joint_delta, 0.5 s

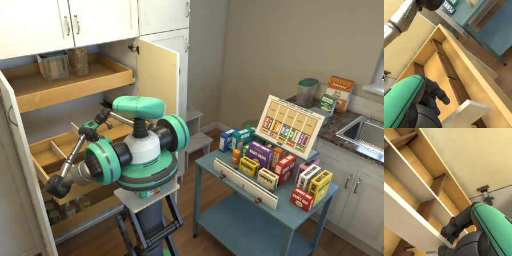R joints 58 12 -41 65 66 -67 -63, 618 0 1054, 35 6 -93, 7 99 9, 3, tips 15 36 124, 24 53 126, 7 55 125, -10 43 56, -22 42 51. L joints 43 31 -46 115 66 -79 -34, 404 0 1063, 21 -1 -98, 2 100 0, 29, tips 15 -16 124, 15 -77 125, 7 -43 74, -10 -41 66, -21 -39 60. Torso joints 379. Base. Camera -1058 688 2153, 62 -60 -50, -68 -74 4

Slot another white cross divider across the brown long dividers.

R500501500502499499501497t503518494i498491496m499492496r500500500l501500501 L486505494498491515491495t500494500i500505500m500500500r500500500l500500500 B500500500
